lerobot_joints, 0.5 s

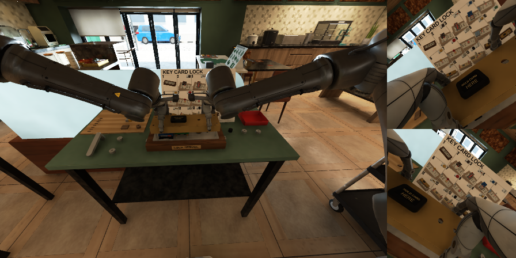R joints 107 57 -99 125 64 -69 99, 625 -90 111, 0 0 -100, 100 -1 0, 90, tips 10 -3 134, 26 103 136, 7 103 135, -11 45 61. L joints 117 57 -112 125 65 -59 102, 627 99 109, 0 0 -100, -100 0 0, 90, tips 10 3 134, 25 -102 135, 7 -103 135, -11 -45 61. Torso joints 532. Base. Camera 142 -5 443, 79 -4 -62, -6 -100 0
{"right_j1.pos": 107.3, "right_j2.pos": 57.1, "right_j3.pos": -98.6, "right_j4.pos": 124.8, "right_j5.pos": 64.4, "right_j6.pos": -68.6, "right_j7.pos": 99.0, "right_grip.pos": 87, "right_thumb_x.pos": 9.8, "right_thumb_y.pos": -2.8, "right_thumb_z.pos": 133.9, "right_index_x.pos": 25.7, "right_index_y.pos": 103.1, "right_index_z.pos": 135.5, "right_middle_x.pos": 6.9, "right_middle_y.pos": 103.4, "right_middle_z.pos": 135.4, "right_ring_x.pos": -10.7, "right_ring_y.pos": 45.1, "right_ring_z.pos": 61.3, "left_j1.pos": 116.9, "left_j2.pos": 56.7, "left_j3.pos": -111.7, "left_j4.pos": 125.0, "left_j5.pos": 64.7, "left_j6.pos": -58.8, "left_j7.pos": 101.6, "left_grip.pos": 87, "left_thumb_x.pos": 9.8, "left_thumb_y.pos": 3.5, "left_thumb_z.pos": 133.8, "left_index_x.pos": 25.3, "left_index_y.pos": -102.4, "left_index_z.pos": 135.3, "left_middle_x.pos": 6.6, "left_middle_y.pos": -102.7, "left_middle_z.pos": 135.4, "left_ring_x.pos": -10.8, "left_ring_y.pos": -45.2, "left_ring_z.pos": 61.1, "t1.pos": 531.9, "forward.pos": 0.0, "left.pos": 0.0, "turn_left.pos": 0.0}

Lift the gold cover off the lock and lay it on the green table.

{"right_j1.pos": 112.1, "right_j2.pos": 68.7, "right_j3.pos": -96.8, "right_j4.pos": 128.1, "right_j5.pos": 72.6, "right_j6.pos": -68.3, "right_j7.pos": 89.0, "right_grip.pos": 72, "right_thumb_x.pos": 9.7, "right_thumb_y.pos": 19.1, "right_thumb_z.pos": 135.8, "right_index_x.pos": 25.0, "right_index_y.pos": 92.6, "right_index_z.pos": 136.7, "right_middle_x.pos": 6.7, "right_middle_y.pos": 92.2, "right_middle_z.pos": 135.3, "right_ring_x.pos": -10.7, "right_ring_y.pos": 45.5, "right_ring_z.pos": 60.7, "left_j1.pos": 124.3, "left_j2.pos": 49.8, "left_j3.pos": -106.7, "left_j4.pos": 121.0, "left_j5.pos": 76.9, "left_j6.pos": -62.3, "left_j7.pos": 100.8, "left_grip.pos": 72, "left_thumb_x.pos": 8.7, "left_thumb_y.pos": -19.5, "left_thumb_z.pos": 135.3, "left_index_x.pos": 24.6, "left_index_y.pos": -89.0, "left_index_z.pos": 136.2, "left_middle_x.pos": 6.7, "left_middle_y.pos": -90.3, "left_middle_z.pos": 135.0, "left_ring_x.pos": -10.7, "left_ring_y.pos": -46.2, "left_ring_z.pos": 60.6, "t1.pos": 531.3, "forward.pos": 0.0, "left.pos": 0.0, "turn_left.pos": 0.0}
